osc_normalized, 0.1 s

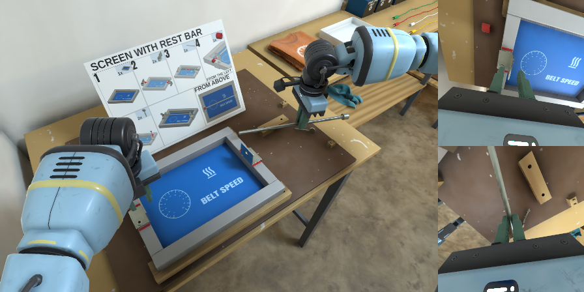R 557 -162 957, 0 0 -100, 93 -38 0, 9. L 558 331 990, 0 0 -100, 0 -100 0, 28. Base. Camera 209 339 1532, 54 -34 -77, -55 -84 -2

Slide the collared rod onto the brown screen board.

[0.003, 0.020, -0.002, 0.000, 0.000, -0.091, 1.00, 0.000, 0.000, 0.000, 0.000, 0.000, 0.000, 0.49, 0.000, 0.000, 0.000]
